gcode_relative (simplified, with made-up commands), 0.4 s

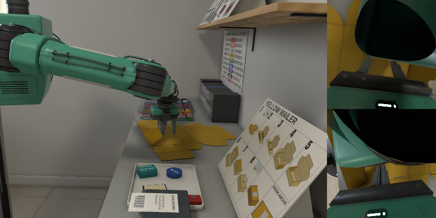R 599 -21 46, -1 17 -98, 100 0 0, 1. L 632 10 31, 0 -35 -94, -100 -2 1, 54. Base. Camera 278 -1143 457, 27 93 -25, 96 -27 3

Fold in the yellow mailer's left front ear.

T1 G91 G1 X24.3 Y8.2 Z-0.8 A1.7 B0.3 C-0.1 S37.6
T2 G91 G1 X-27.2 Y69.4 Z58.3 A2.6 B4.7 C14.5 S17.9
